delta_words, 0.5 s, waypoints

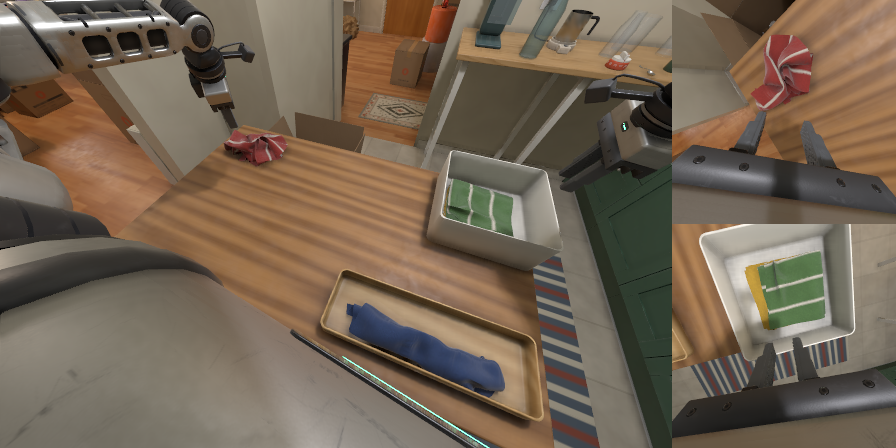R 436 289 312, -4 99 16, 37 -13 92, 25. L -274 304 568, -12 93 36, 33 38 -86, 49. Base. Head 29 54. Camera 1340, 0 81 58, 100 0 0

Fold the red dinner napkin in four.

R right 0 L left 11 down 6 away 18 tipnear 1 cw 19 tipleft 8 open 3 B500500500
